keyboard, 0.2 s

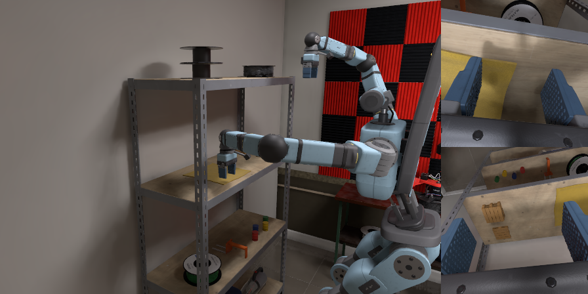R 457 15 1632, 0 100 0, -55 0 -84, 94. L 31 462 1404, 0 100 0, -57 0 -82, 65. Camera 1621, 0 23 97, 100 0 0

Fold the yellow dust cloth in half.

-
